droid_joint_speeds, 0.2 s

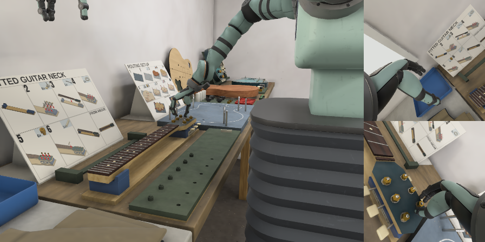R joints 77 70 -122 90 12 -6 98, 484 -365 60, 0 0 -100, 94 34 0, 22, tips 13 22 105, 20 57 105, 5 57 105. L joints 77 75 -54 110 101 -94 82, 501 254 389, 0 0 -100, -100 0 0, 70, tips 12 2 105, 18 -80 105, 3 -81 105. Torso joints 387. Base. Camera 77 774 329, 32 -92 -24, -94 -33 0

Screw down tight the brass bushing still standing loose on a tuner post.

[-0.03, -0.03, 0.01, -0.22, -0.31, 0.55, -0.34, 0.74, 0.000, 0.005, 0.000, 0.000, 0.000, 0.000, 0.000, 0.000, 0.000, 0.00, 0.00, 0.00, 0.00, 0.00, 0.00, 0.00, 0.13, 0.000, 0.000, 0.000, 0.000, 0.000, 0.000, 0.000, 0.000, 0.000, 0.000, 0.000, 0.000, 0.00]
